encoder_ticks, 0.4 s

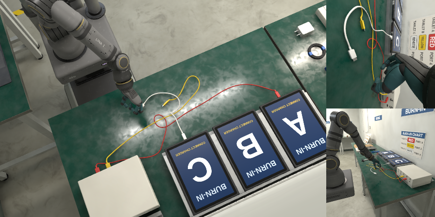R joints -8 16 25 134 -97 32 75, 428 123 860, 20 -51 -83, 86 50 -11, 16, tips 14 20 91, 14 59 91, 5 37 62. Torso joints 513. Base. Camera 903 149 2081, -33 7 -94, 40 91 -7
1955,2225,2334,3567,940,2417,2901,16,14,20,91,14,59,91,5,37,62,513,0,0,2048

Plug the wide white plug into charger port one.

2020,2260,2369,3607,676,2306,3318,16,14,20,91,14,59,91,5,37,63,513,0,0,2048
